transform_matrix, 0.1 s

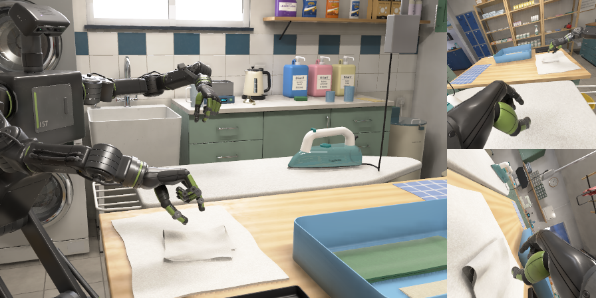R 765 -239 85, 59 9 -80, 40 83 38, 19, tips 15 23 125, 15 71 125, 7 43 74, -10 40 66, -21 39 59. L 469 323 185, -5 -46 -89, -91 38 -14, 17, tips 15 -24 124, 15 -69 125, 6 -43 74, -10 -40 66, -21 -39 60. Camera 1248 -1046 462, -44 87 -24, 89 45 1
right matrix: -0.703 0.400 0.588 0.765 0.546 0.833 0.086 -0.239 -0.455 0.381 -0.804 0.085; gripper: 0.019; thumb: 0.015 0.023 0.125; index: 0.015 0.071 0.125; middle: 0.007 0.043 0.074; ring: -0.010 0.040 0.066; little: -0.021 0.039 0.059
left matrix: -0.402 -0.914 -0.052 0.469 -0.805 0.380 -0.455 0.323 0.436 -0.141 -0.889 0.185; gripper: 0.017; thumb: 0.015 -0.024 0.124; index: 0.015 -0.069 0.125; middle: 0.006 -0.043 0.074; ring: -0.010 -0.040 0.066; little: -0.021 -0.039 0.060

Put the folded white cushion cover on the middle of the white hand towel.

right matrix: -0.702 0.411 0.581 0.763 0.604 0.776 0.181 -0.258 -0.377 0.478 -0.793 0.079; gripper: 0.020; thumb: 0.016 0.023 0.125; little: -0.022 0.039 0.060
left matrix: -0.402 -0.914 -0.052 0.469 -0.805 0.380 -0.456 0.323 0.437 -0.141 -0.888 0.185; index: 0.015 -0.070 0.125; ring: -0.010 -0.041 0.065; little: -0.021 -0.039 0.059
